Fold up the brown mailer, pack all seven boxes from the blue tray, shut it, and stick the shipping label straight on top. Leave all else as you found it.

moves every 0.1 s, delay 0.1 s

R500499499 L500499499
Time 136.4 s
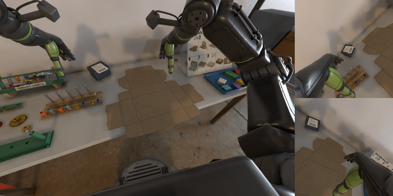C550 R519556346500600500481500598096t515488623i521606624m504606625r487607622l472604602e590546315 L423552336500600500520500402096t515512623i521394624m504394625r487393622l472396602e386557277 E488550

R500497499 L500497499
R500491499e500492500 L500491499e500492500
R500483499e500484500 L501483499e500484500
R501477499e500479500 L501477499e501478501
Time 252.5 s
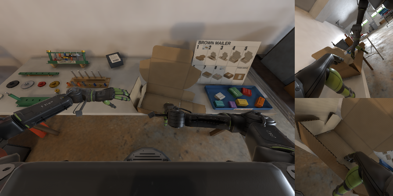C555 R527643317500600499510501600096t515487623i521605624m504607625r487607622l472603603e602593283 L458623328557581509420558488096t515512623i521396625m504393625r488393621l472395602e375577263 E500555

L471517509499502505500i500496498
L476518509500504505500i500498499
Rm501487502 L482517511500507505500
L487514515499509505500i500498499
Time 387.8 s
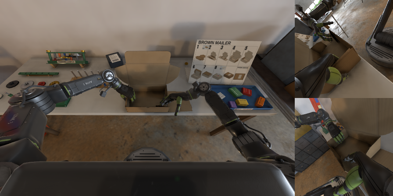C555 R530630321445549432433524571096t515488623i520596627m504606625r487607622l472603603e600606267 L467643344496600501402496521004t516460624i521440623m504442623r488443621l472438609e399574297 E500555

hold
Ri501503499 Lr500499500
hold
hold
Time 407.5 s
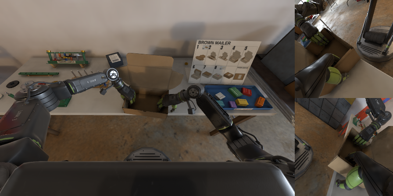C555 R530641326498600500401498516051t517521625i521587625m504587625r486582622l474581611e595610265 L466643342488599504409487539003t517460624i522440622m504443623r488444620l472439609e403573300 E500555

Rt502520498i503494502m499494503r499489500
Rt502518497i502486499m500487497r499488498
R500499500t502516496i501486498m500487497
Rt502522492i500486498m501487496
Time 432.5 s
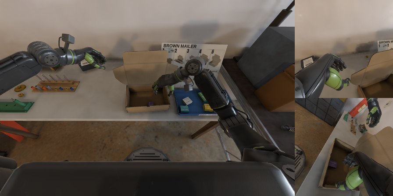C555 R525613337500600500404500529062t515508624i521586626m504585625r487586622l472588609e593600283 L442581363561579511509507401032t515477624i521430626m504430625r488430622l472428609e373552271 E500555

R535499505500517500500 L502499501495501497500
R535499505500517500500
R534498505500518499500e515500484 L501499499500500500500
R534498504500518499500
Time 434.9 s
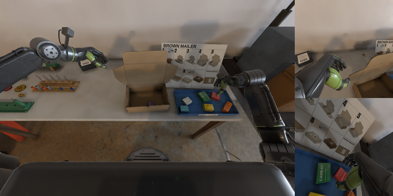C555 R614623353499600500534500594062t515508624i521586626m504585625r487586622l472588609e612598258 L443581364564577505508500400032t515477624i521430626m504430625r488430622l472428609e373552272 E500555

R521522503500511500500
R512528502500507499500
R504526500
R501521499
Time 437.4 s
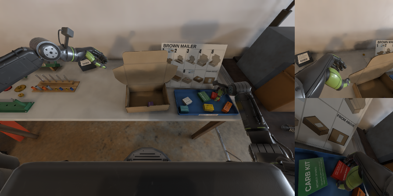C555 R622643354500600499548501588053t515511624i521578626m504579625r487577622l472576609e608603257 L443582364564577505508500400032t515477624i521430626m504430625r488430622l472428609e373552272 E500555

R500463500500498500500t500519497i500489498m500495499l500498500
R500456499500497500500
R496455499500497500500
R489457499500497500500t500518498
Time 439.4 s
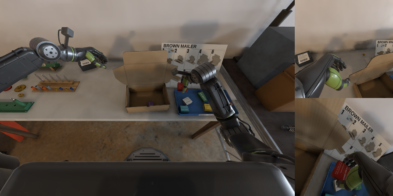C555 R548612349500600500517500598051t515512624i521578625m504579625r487578621l472574609e588606279 L443582364564577505508500400032t515477624i521430626m504430625r488430622l472428609e373552272 E500555

R456499497500495500500
R455499496500495501500e474500515
R455498496500495501500
R455499496500495500500t499519497r501498500
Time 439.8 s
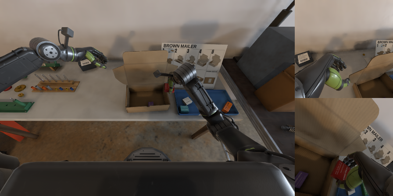C555 R531612348500600499511501599051t515512624i521578625m504579625r487578621l472574609e579607284 L443582364564577505508500400032t515477624i521430626m504430625r488430622l472428609e373552272 E500555

R455499496501495500500e473497513
R455500495500495501500e481489517
R455500495500496501500e487481522
R456500496500496500500e488477524
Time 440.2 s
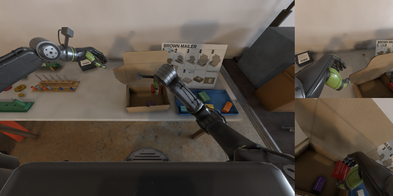C555 R508612346500600500503500600051t514513624i522578625m504579625r488579622l472574609e567602293 L443582364564577505508500400032t515477624i521430626m504430625r488430622l472428609e374552272 E500555

R456501496500495500500e486475523
R456503496500495501500e484474522
R457507496500495501500e480478518
R459512497500495501500e474489509
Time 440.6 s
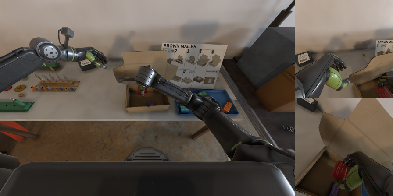C555 R488614345500600499496501600051t514513624i522578625m504579625r488579622l472574609e560592302 L443582364564577505508500400032t515477624i521430626m504430625r488430622l472428609e374552272 E500555

R469522498e479502499 L501498499
R484534500501498501500t501518498i499489499
R495539501
R500538501
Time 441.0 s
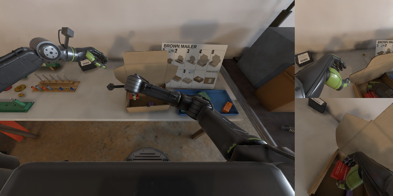C555 R479628345500600500492500600051t514512624i521578626m504579625r488579622l472574609e555595300 L443582364564577505508500400032t515477624i521430626m504430625r488430622l472428609e374552272 E500555

R502532501
R501525501
R500517501500500500500
R500511499
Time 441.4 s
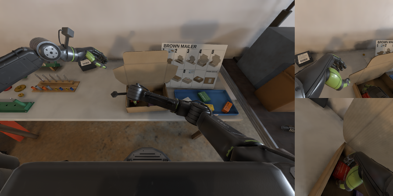C555 R479640346500600500492500600051t514512624i521578626m504579625r488578622l472574609e555600297 L443582364564577505508500400032t515477624i521430626m504430625r488430622l472428609e374552272 E500555

R501505499
hold
hold
hold
hold
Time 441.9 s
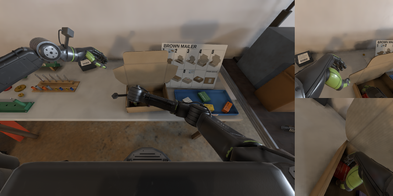C555 R479642346500600500492500600051t514512624i521578626m504579625r488578622l472574609e555600296 L443582364564577505508500400032t515477624i521430626m504430625r488430622l472428609e374552272 E500555

Rt502519497
hold
R502498499
hold
hold
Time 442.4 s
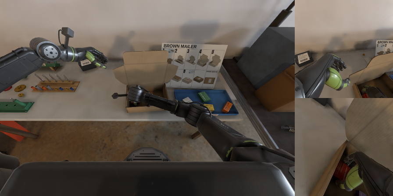C555 R479641346500600500492500600051t515513624i521578626m504579625r488578622l472574609e555600296 L443582364564577505508500400032t515477624i521430626m504430625r488430622l472428609e374552272 E500555

hold
Rt500512499i499492499m500497500r500498500
Rt500503500i500498500m500499500r500499500
Rt500498500i500502500m500501500r500502500l500502500
Rt500497500i500504500m500504500r500504500l500504500
Rt500495500i500508500m500507500r500508500l500509500
Rt500495500r500507500l500512500
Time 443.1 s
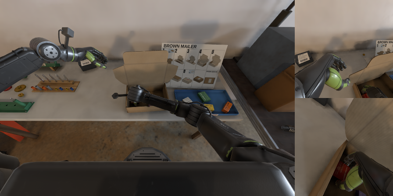C555 R479641346500600500492500600057t515510624i521582626m504582625r487581622l472577609e555600296 L443582364564577505508500400032t515477624i521430626m504430625r488430622l472428609e374552272 E500555

Rt500498500
Ri500501500
Rl500501500
Ri500499500
R501495499
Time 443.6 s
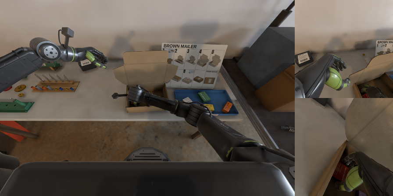C555 R479641346500600500492500600065t515507624i521587626m504586625r487587622l472589609e555600296 L443582364564577505508500400032t515477624i521430626m504430625r488430622l472428609e374552272 E500555

R501483499e499492507
R501469500
R500458500
R503453500500501500500
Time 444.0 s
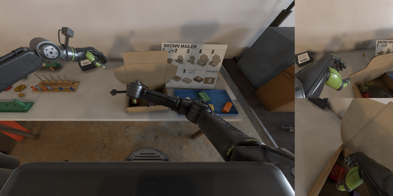C555 R479630346500600500492500600065t515507624i521586626m504586625r487587622l472589609e555596300 L443582364564577505508500400032t515477624i521430626m504430625r488430622l472428609e374552272 E500555

R511455500500504500500
R521463501500507500500
R535475502500511500500e519488507
R544486503500514500500e532482509
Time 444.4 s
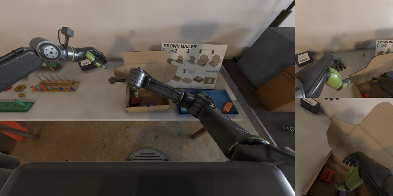C555 R488614347499600500503500600065t515507624i521586626m504586625r487587622l472589609e559590303 L443582364564577505508500400032t515477624i521430626m504430625r488430622l472428609e374552272 E500555

R548493503500515500500e536480507
R548497503499515499500e533489500
R548498503499515499500e528497494
R547499502500515500500e527501492
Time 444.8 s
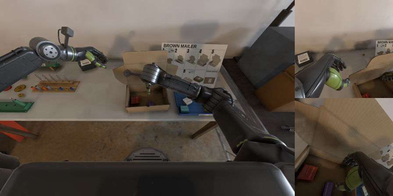C555 R508612348500600500525500597065t515507624i521586626m504586625r487587622l472589609e574585303 L443582364564577505508500400032t515477624i521430626m504430625r488430622l472428609e373552272 E500555

R548499502500516500500e528501490
R549500503499516500500e527501489
R549499503500515500500e526499488
R549501503500515500500e526499487
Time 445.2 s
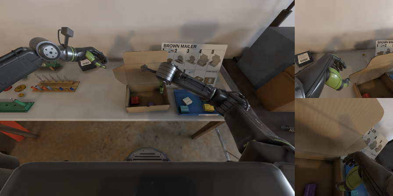C555 R529612349499600500547500588065t515507624i521586626m504586625r487587622l472589609e586586298 L443582364564577505508500400032t515477624i521430626m504430625r488430622l472428609e373552272 E500555

R548503502500516499500e525499487
R548505502500515499500
R547505503500515500500
R547506503500515500500
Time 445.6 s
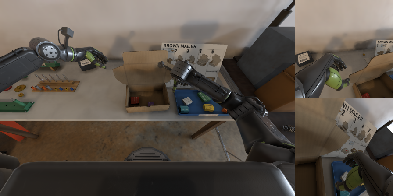C555 R548614351500600500564500577065t515507624i521586626m504586625r487587622l472589609e594585294 L443582364564577505508500400032t515477624i521430626m504430625r488430622l472428609e373552272 E500555

R547507503500515500500
R547507503500515500500
R547507503500515500500e517496487
R547509502500516499500e515495488
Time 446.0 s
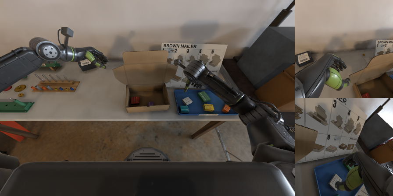C555 R570618352499600500582501558065t515507624i521586626m504586625r487587622l472589609e605585285 L443581364564577505508500400032t515477624i521430626m504430625r488430622l472428609e373552272 E500555

R547509502500516499500e513496489
R546509503500515500500
R546512503500514500500
R541515502500513500500
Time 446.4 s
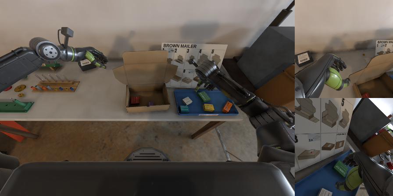C555 R591623354499600499593501537065t515507624i521586626m504586625r487587622l472589609e610583281 L443581364564577505508500400032t515477624i521430626m504430625r488430622l472428609e373552272 E500555

R529523501500510500500
R517528500501506499500
R507526500
R501522499
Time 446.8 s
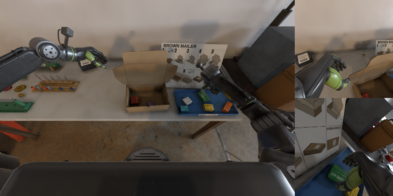C555 R599634354500600500596501528065t515507624i521586626m504586625r487587622l472589609e609586278 L443581364564577505508500400032t515477624i521430626m504430625r488430622l472428609e373552272 E500555

R499519499
R500516499500500500500
R500511499e499501500
R500507499
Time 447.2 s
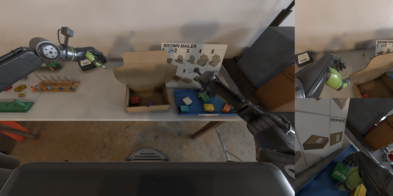C555 R599641354500600500596501528065t515507624i521586626m504586625r487587622l472589609e608589278 L443581364564577505508500400032t515477624i521430626m504430625r488430622l472428609e373552272 E500555

R500502499
hold
R500499499
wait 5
Rt500508500i500493500m500492500r500492500l500493500
Rt500512500i500489500m500488500r500488500l500489500
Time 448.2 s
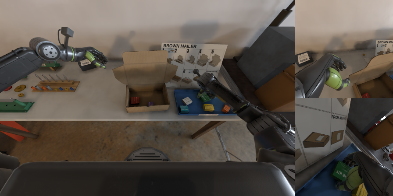C555 R599642354500600500596501528064t515507624i521586626m504586625r487587622l472588610e608589278 L443581364564577505508500400032t515477624i521430626m504430625r488430622l472428609e373552272 E500555

Rt500511500i500490500m500493500l500491499
Rt500503500i500500499m500500499r500497500l500498499
Rt500511499i500499499m500500499
Rt500518497i500495499m500498499r500498499
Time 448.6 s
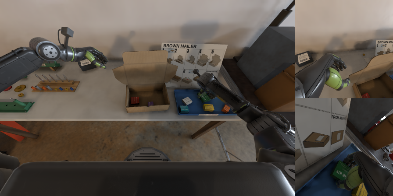C555 R599642354500600500596501528053t516512625i521580625m504579625r487578622l472578609e608589278 L443581364564577505508500400032t515477624i521430626m504430625r488430622l472428609e373552272 E500555

Ri500493499m500496499
Rt500518497i500490499m500493499l500497500
R499495499500499500500i500489499r501497500
R499483499500498500500
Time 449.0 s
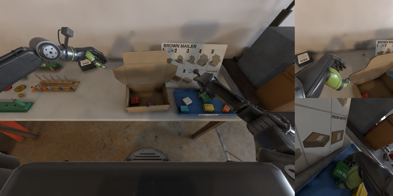C555 R599642354500600500596501528050t516515624i521580625m504580625r487579621l472577609e608589278 L443581364564577505508500400032t515477624i521430626m504430625r488430622l472428609e373552272 E500555

R500469500500496500500
R500459500500495500500t499517497
R498455499500494500500
R493456498500492500500
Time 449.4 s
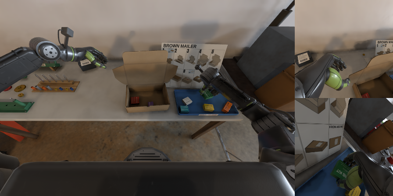C555 R599629354500600500594500534050t516514624i521579625m504579625r488579622l472576609e612583278 L443581364564577505508500400032t515477624i521430626m504430625r488430622l472428609e373552272 E500555

R485461498500490500500e505485504
R473472498500487500500
R462483497500485500500
R457490495500484500500
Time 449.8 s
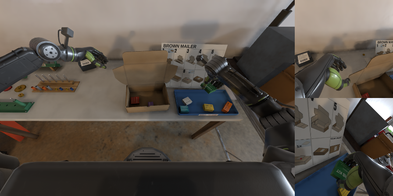C555 R590615354500600500587500549050t516514624i521579625m504579625r488579622l472576609e612580280 L443582364564577505508500400032t515477624i521430626m504430625r488430622l472428609e373552272 E500555

R456493495500484501500
R455496496500485501500
R454497496500485500500e486504514
R453498496500484500500e485503515
